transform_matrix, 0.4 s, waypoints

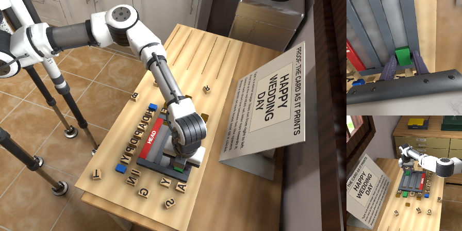R 797 134 45, -1 1 -100, 96 28 -1, 40. Base. Camera 897 -122 710, -28 49 -82, 81 58 7
matrix: -0.282 0.959 -0.008 0.797 0.959 0.282 0.005 0.134 0.007 -0.006 -1.000 0.045; gripper: 0.040
base: 0.000 0.000 0.000

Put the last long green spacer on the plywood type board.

matrix: -0.270 0.963 -0.006 0.797 0.963 0.270 0.009 0.134 0.010 -0.003 -1.000 0.045; gripper: 0.022
